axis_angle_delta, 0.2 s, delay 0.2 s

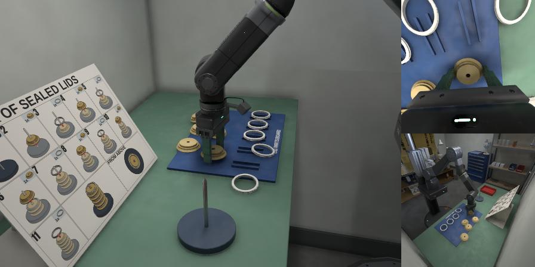R 624 48 782, 0 0 -100, 14 99 0, 69. Base. Camera 386 800 1226, 31 -84 -44, -94 -33 -4

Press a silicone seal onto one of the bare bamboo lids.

position: 0.0 0.0 -0.4; gripper: 6.6
base: 0.0 0.0 0.0
